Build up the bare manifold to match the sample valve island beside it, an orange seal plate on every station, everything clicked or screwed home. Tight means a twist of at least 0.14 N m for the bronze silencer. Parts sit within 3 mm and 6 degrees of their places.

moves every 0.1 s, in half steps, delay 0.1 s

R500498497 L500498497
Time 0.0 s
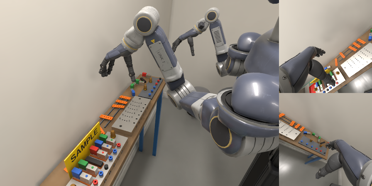C533 R569582487500600500412500547096t515488623i521606624m504606625r487607622l472604602e629597469 L486576393500600500588500453096t515512623i521394624m504394625r487393622l472396602e545589381

R500492497 L500494497
R502478496e500482500 L502480496e500482500
R502462496e500466500 L502464496e500464500
R502454496e500458500 L502454496e500456500
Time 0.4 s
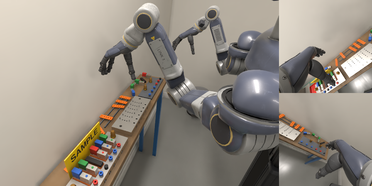C533 R569577487500600500412500547096t515488623i521606624m504606625r487607622l472604602e629592469 L486571393500600500588500453096t515512623i521394624m504394625r487393622l472396602e545585381

R502456496e498458501 L502456496e500458500
R500462497e499464498 L499462496e502464499
R500476497e500478497 L500478497e503478498
R500492497
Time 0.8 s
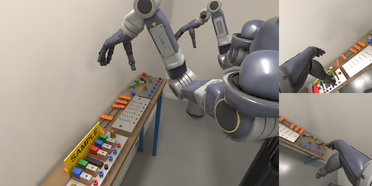C533 R569569487500600500412500547096t515488623i521606624m504606625r487607622l472604602e629585469 L486563393500600500588500453096t515512623i521394624m504394625r487393622l472396602e545577381

hold
hold
hold
hold
L497506472500506500500e500500500
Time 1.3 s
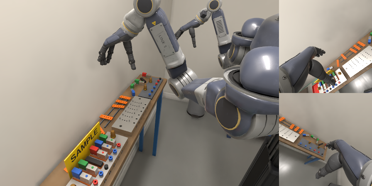C533 R569570487500600500412500547096t515488623i521606624m504606625r487607622l472604602e629585469 L486563393500600500588500453096t515512623i521394624m504394625r487393622l472396602e546577381

L494514448500514500500e504496502
L490522426500522500500e504488505
L488528410500526500500e502472509
L485532402500528500500e493456510
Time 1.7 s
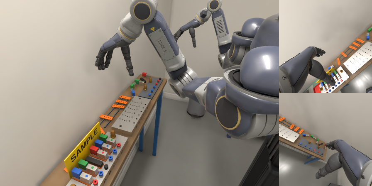C533 R569569487500600500412500547096t515488623i521606624m504606625r487607622l472604602e629585469 L484568378500600500580500441096t515512623i521394624m504394625r487393622l472396602e546574382

L485532399500530500500e480438510
L487530398498532501500e468422507
L488530397498532501500e454408499
L489530398498530501500e438408484
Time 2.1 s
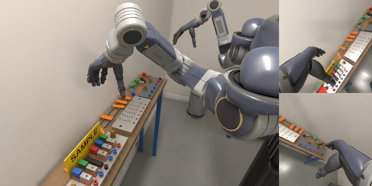C533 R569569487500600500412500547096t515488623i521606624m504606625r487607622l472604602e629585469 L480576356500600500564500424096t515512623i521394624m504394625r487393622l472396602e539557383

L488530400498530501500e427412472
L486532401498532501500e416420457
L485532402498532501500e413426443
L485532399498532501500e410440429
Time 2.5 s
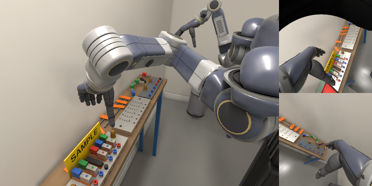C533 R569569487500600500412500547096t515488623i521606624m504606625r487607622l472604602e629585468 L477583335500600501545500411096t515512623i521394624m504394625r487393622l472396602e520539374

L485534396498532501500e411458419
L485534396500530500500e415472411
L488534400500528500500e425480409
L490534413498526501500e444482417
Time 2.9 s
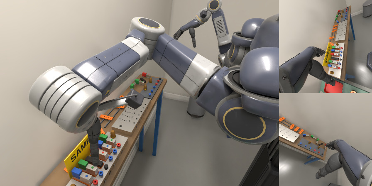C533 R569569487500600500412500547096t515488623i521606624m504606625r487607622l472604602e629585469 L474590315501600501526501403096t515512623i521394624m504394625r487393622l472396602e501532354

L492534432498520501500e462478429
L495530456498512501500e478488457
L499524481498506501500e489498478
R502500499 L501514494e497500492
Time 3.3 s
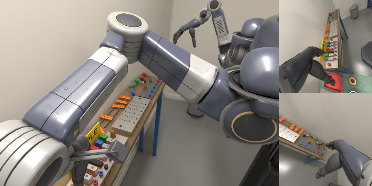C533 R569569487500600500412500547096t515488623i521606624m504606625r487607622l472604602e629585468 L472597303500600500513500401096t515512623i521394624m504394625r487393622l472396602e496529343

hold
hold
hold
hold
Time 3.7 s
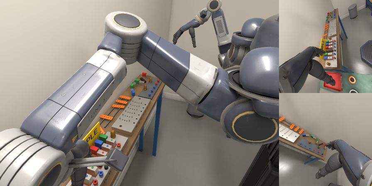C533 R569569487500600500412500547096t515488623i521606624m504606625r487607622l472604602e629585469 L472598302500600500512500401096t515512623i521394624m504394625r487393622l472396602e496529343

hold
hold
L502500496
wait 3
B502497502
B507487506
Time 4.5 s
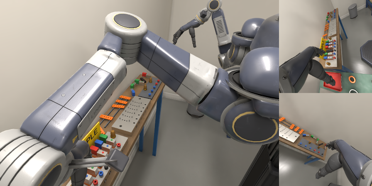C533 R569569487500600500412500547096t515488623i521606624m504606625r487607622l472604602e629585469 L473598302500600500513500401096t515512623i521394624m504394625r487393622l472396602e495529343

B513473513
B519462519
B524454522
B526451523
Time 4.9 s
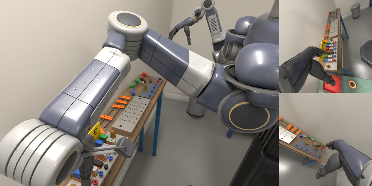C533 R562569502500600500409500542096t515488623i521606624m504606625r487607622l472604602e623585488 L475598313500600500518500402096t515512623i521394624m504394625r487393622l472396602e496529355

B524454523
L502500492 B521461520
B515471515
B508484508
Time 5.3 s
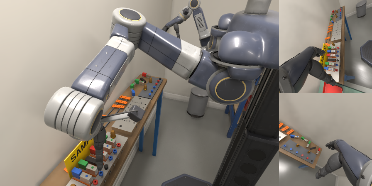C533 R552570521500600499407501536096t515488623i521606624m504606625r487607622l472604602e614585509 L477598327500600499524499403096t515512623i521394624m504394625r487393622l472396602e495529368

hold
hold
hold
hold
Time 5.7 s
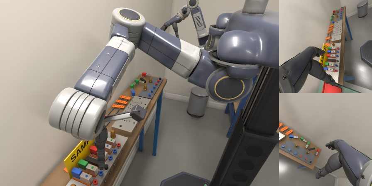C533 R552569520500600500407500536096t515488623i521606624m504606625r487607622l472604602e614585510 L478598325500600500524500403096t515512623i521394624m504394625r487393622l472396602e495529369

hold
hold
hold
hold
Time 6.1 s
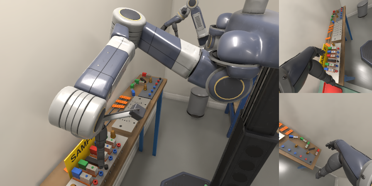C533 R551570522500600500407500536096t515488623i521606624m504606625r487607622l472604602e614585510 L477598327500600500524500403096t515512623i521394624m504394625r487393622l472396602e496529369

hold
L487502510500506500500
L467502528500514500500
L450504545500520500500
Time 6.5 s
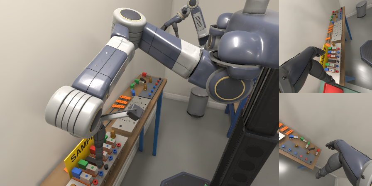C533 R552569521500600500407500536096t515488623i521606624m504606625r487607622l472604602e614585510 L474598329500600500519500402096t515512623i521394624m504394625r487393622l472396602e496529371

R500500500 L439508555500524500500e506510522
L432510559500528500500e503508514
L432508562501530502500
L431508560501530502500
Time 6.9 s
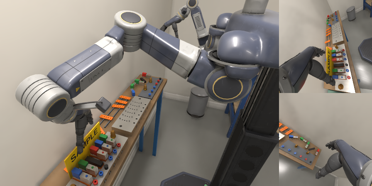C533 R551570521500600500407500536096t515488623i521606624m504606625r487607622l472604602e613585510 L459600342501600499498499400096t515512623i521394624m504394625r487393622l472396602e497532375

L431510558501528502500
L441514550501524502500
L454518540501518502500e487520485
L473518522501510502500
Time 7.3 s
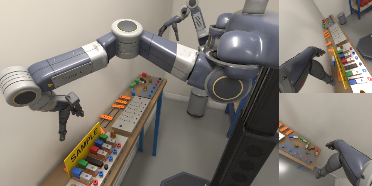C533 R551569521500600500407500536096t515488623i521606624m504606625r487607622l472604602e614585510 L446604354501600499480500402096t515512623i521394624m504394625r487393622l472396602e494537373

L490516506501504502500
L499512498
hold
hold
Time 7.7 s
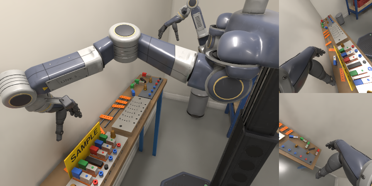C533 R551569521500600500407500536096t515488623i521606624m504606625r487607622l472604602e614585510 L444606355500600500478500402096t515512623i521394624m504394625r487393622l472396602e494539372

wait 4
Lm500501500
Li498500500m500515500r500508501l500501501
Li496500500m500547485r500538496l502520507
Li495500500m501555465r502563471l505552498
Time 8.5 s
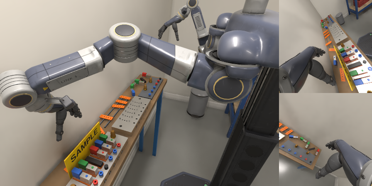C533 R551569521500600500407500536096t515488623i521606624m504606625r487607622l472604602e614585510 L444606355500600500478500402096t515512623i520394624m504404625r487399622l472397603e494539372

Lm502541453r502553450l507562471
Li498500500m502517465r502526452l505541452
Lm501505483r501504473l502514462
Ll500500483
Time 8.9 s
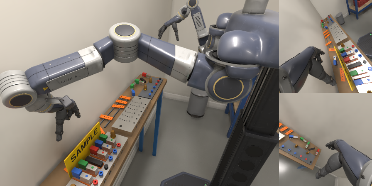C533 R551569521500600500407500536096t515488623i521606624m504606625r487607622l472604602e614585510 L444606355500600500478500402072t515512623i516395624m506456577r489460572l479462569e494539372

hold
L504504507500502500500t500492501i500508501m500500499r500500499l501499498
L508512523501502502500t500488501i500511501
L517522546502502503500t500487501i500513501
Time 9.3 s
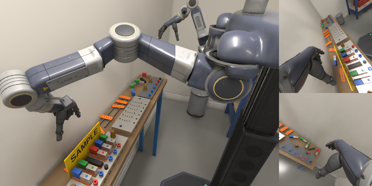C533 R551569521500600500407500536096t515488623i521606624m504606625r487607622l472604602e614585510 L445608358499600500477500403061t515505624i516402625m506456574r490460567l479461560e494540374

L525534564502504503500t500489497i500513491l500500499e522504547
L527542576502506503500t500489491i500514486e531504554
L528542581501504506500t501487483i501512484
L529542583503504505500i501510490
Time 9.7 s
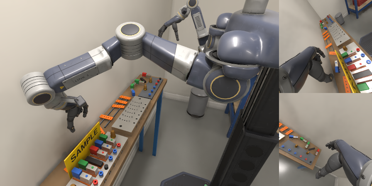C533 R551569521500600500407500536096t515488623i521606624m504606625r487607622l472604602e614585510 L449615372497600501474500403038t516491619i516419614m506456574r490460566l479461560e501541386

L528542581503504505500t500489491i500503496
L526542582503504505500t499496497i500503499e534510543
L527544584503506505500t500497499i500503500e533510538
L526544582503504505500t500500499i500502499e536518539
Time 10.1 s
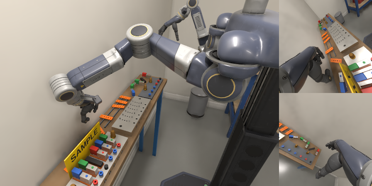C533 R551569521500600500407500536096t515488623i521606624m504606625r487607622l472604602e614585510 L455625391493600503471501404025t516481607i516426608m506456574r490460566l479461560e509544397

L528544578503504505500t501493498i501508497m500500498r500500498l500499498e534520536
L528544578503506505500t500499500i500502500m500500499r500500499l501500500e534516531
L528542581503504505500t501493499i501507499m500500498r500500498l500500499e533522530
L524544569502504503500t500501501i499497502m500500501r500500501l500500501e524526521
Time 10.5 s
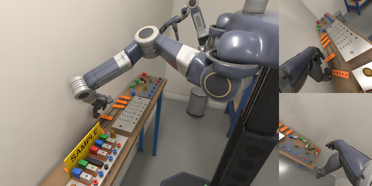C533 R551569521500600500407500536096t515488623i521606624m504606625r487607622l472604602e614585510 L460635410489599505468501405019t516477606i517431607m506456573r490460565l479461559e517548404

L517550546502502503500l500500501e514532513
L508546523i499495501e502530503
L506534506m500500501e497522499
L502520499t500501500e495512496
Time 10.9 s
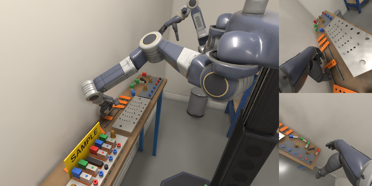C533 R551569521500600500407500536096t515488623i521606624m504606625r487607622l472604602e613585510 L463645419488599506466501406020t516477607i517428608m506456574r490460566l479461560e518554406

Le496508498
hold
L502498496
hold
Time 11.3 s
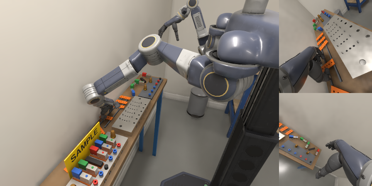C533 R551570521500600500407500536096t515488623i521606624m504606625r487607622l472604602e613585510 L463647419488599506467502406021t516478607i517428608m506456574r490460566l479461560e518554406

hold
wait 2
L502508499
L503518498
L502520496
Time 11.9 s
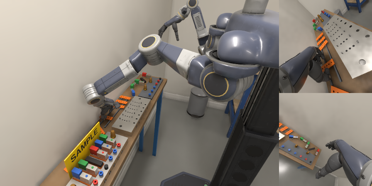C533 R551569521500600500407500536096t515488623i521606624m504606625r487607622l472604602e613585510 L464648419488599506466502406021t516478607i517428608m506456574r490460566l479461560e518556406

L502518496
Le503516501
hold
hold
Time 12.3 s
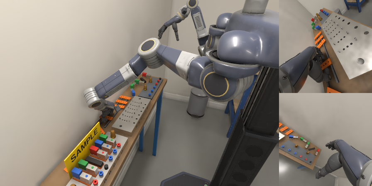C533 R551569521500600500407500536096t515488623i521606624m504606625r487607622l472604602e614585510 L464651419488599506467502406021t516478607i517428608m506456574r490460566l479461560e518558406

hold
L501502497
L499508498
L499512498
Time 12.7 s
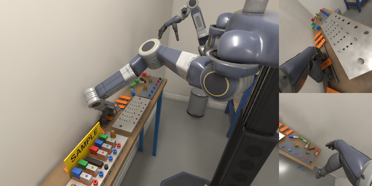C533 R551570521500600500407500536096t515488623i521606624m504606625r487607622l472604602e614585510 L464652419488599506467502406021t516478607i517428608m506456574r490460566l479461560e518559405

L499510498
L500510496
L502510496
L502510496
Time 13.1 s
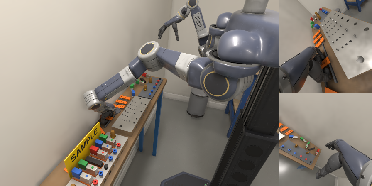C533 R551569521500600500407500536096t515488623i521606624m504606625r487607622l472604602e614585510 L463655419488599506467502406021t516478606i517428607m506456574r490460566l479461560e517561405

L502498496
hold
hold
hold
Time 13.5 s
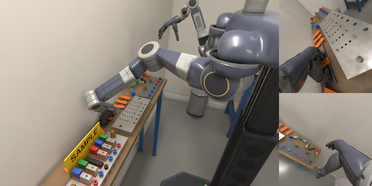C533 R551570521500600500407500536096t515488623i521606624m504606625r487607622l472604602e614585510 L463654419488599506467502406021t516478606i517428607m506456574r490460566l479461560e518561405

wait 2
L500496500
L498494501
L496492500498500501500
L497492499
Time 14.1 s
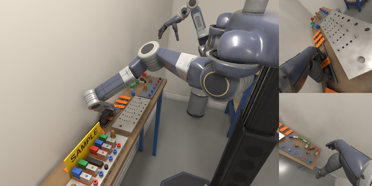C533 R551569521500600500407500536096t515488623i521606624m504606625r487607622l472604602e614585510 L463654419487599505467501406021t516478606i517428608m506456574r490460566l479461560e518561405

L499494498
hold
L501498497
hold
Lt501496500i501504500
Lt501495500i501505500
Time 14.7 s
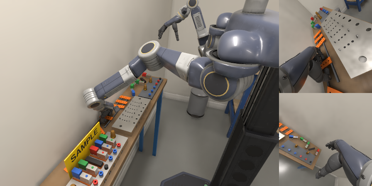C533 R551569521500600500407500536096t515488623i521606624m504606625r487607622l472604602e614585510 L462653419487599505467501406021t516478606i517428608m506456574r490460566l479461560e518560405

Li501505500
Li500505500
Lt500499500i500505500
Lt500498500i500505500
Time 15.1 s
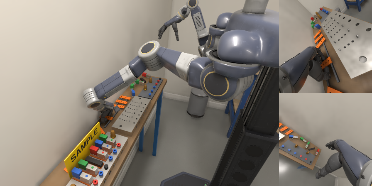C533 R551569521500600500407500536096t515488623i521606624m504606625r487607622l472604602e614585510 L462653419487599505467501406013t517473607i517434608m506456574r490460566l479461560e518560405

Lt500497500i500505500
Lt500501500i500501500
Lt500499499i500502499m500500499r500500499l500500499
Lt501497498i501503498m500500497r500500497l501500497
Lt501495498i501504498
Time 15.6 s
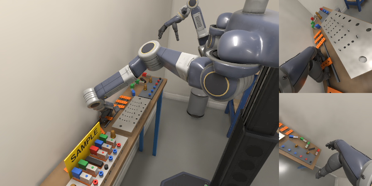C533 R551569521500600500407500536096t515488623i521606624m504606625r487607622l472604602e614585510 L462653419487599505467501406011t517473606i518437608m506457574r490460566l479461559e518560405

Lt500496499i501505498m500500497r500500497l501499497
Lm500500497r500500497l500500497
Lm500500497
Lm500500497r500500497l500500498
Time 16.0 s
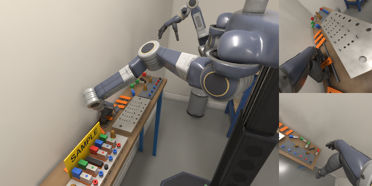C533 R551569521500600500407500536096t515488623i521606624m504606625r487607622l472604602e614585510 L462653419487599505467501406010t518471607i518437608m506456569r490460561l479461555e518560405

L501496497
L501476497m500500497r500499498l500499498
L506454499
L536444503499500498500e529458523
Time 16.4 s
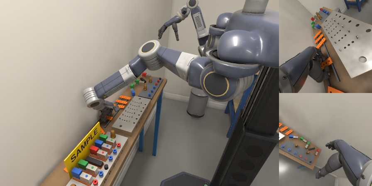C533 R551570521500600500407500536096t515488623i521606624m504606625r487607622l472604602e614585510 L463648419487599505467501406010t518471607i518437608m506456566r490459559l478460553e519557406

Re500500500 L571450508497502495500m500499499r500499499l500499499e550450531
L594466511497502490500e563460533
L603484510496502489500e565470530
L592494512494502490500
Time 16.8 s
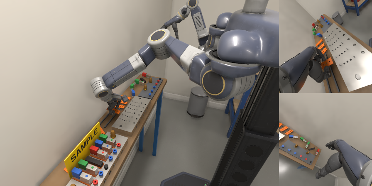C533 R552570521500600500407500536096t515488623i521606624m504606625r487607622l472604602e614585510 L479640421492600503466501406010t518471607i518437608m506456565r490458558l478459552e532548414

L576502512495502491500
L552510507496502493500
L529514502
L513510499501500497500
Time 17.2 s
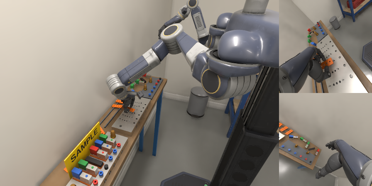C533 R551569521500600500407500536096t515488623i521606624m504606625r487607622l472604602e614585510 L493642424497600500464499407010t518471607i518437608m506455565r490458558l478459552e541547416

hold
hold
hold
L500500500495500496500
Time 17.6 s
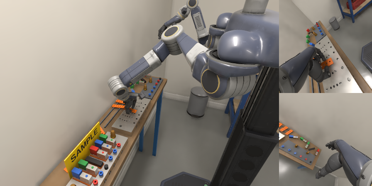C533 R551569521500600500407500536096t515488623i521606624m504606625r487607622l472604602e614585510 L494642424498600500465500406010t518471607i518437608m506455565r490458558l478459552e541547416

L500502500491500492500
L500504500490500490500
L497504499490498490500e486506496
L499502498
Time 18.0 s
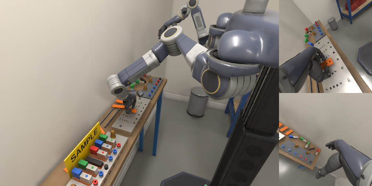C533 R551570521500600500407500536096t515488623i521606624m504606625r487607622l472604602e614585510 L494643424505600494465496407010t518471607i518437608m506455565r490458558l478459552e539549416

L501500497499500498500
hold
hold
hold
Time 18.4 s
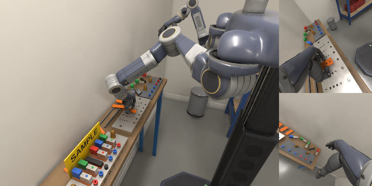C533 R551570521500600500407500536096t515488623i521606624m504606625r487607622l472604602e614585510 L494643424507599492465495406010t518471607i518437608m506455565r490458558l478459552e539549416

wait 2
L502498496
L504500495
L505502497
L503506498
L502506499
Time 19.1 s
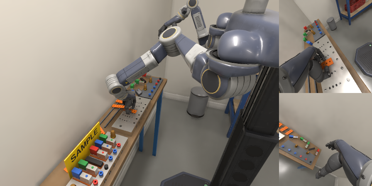C533 R551569521500600500407500536096t515488623i521606624m504606625r487607622l472604602e614585510 L495644424506599492465495406010t518471607i518437608m506455565r490458558l478459552e539549416

L501506497
hold
hold
hold
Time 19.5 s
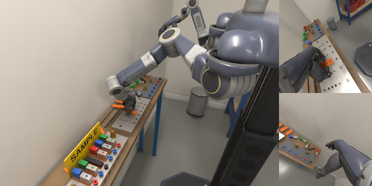C533 R551570521500600500407500536096t515488623i521606624m504606625r487607622l472604602e614585510 L495645424507599492465495407010t518471607i518437608m506455565r490458558l478459552e539550416

L502494499
L502490499499500498500
L501488497495502491500
L500492496490502487500
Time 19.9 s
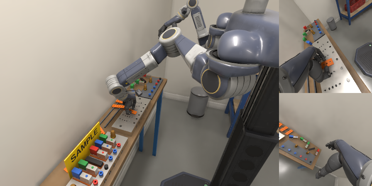C533 R551569521500600500407500536096t515488623i521606624m504606625r487607622l472604602e614585510 L495644424508599491465495407010t517471607i518437608m506455565r490458558l478459552e538549416

L497496495
hold
hold
L503498498
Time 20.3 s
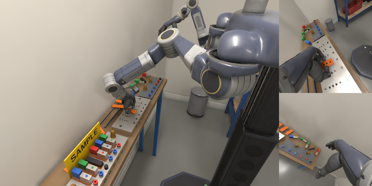C533 R551570521500600500407500536096t515488623i521606624m504606625r487607622l472604602e614585510 L494643424513598487464493407010t518471607i518437608m506455565r490458558l478459552e537550415

hold
hold
hold
L501500497497498486500
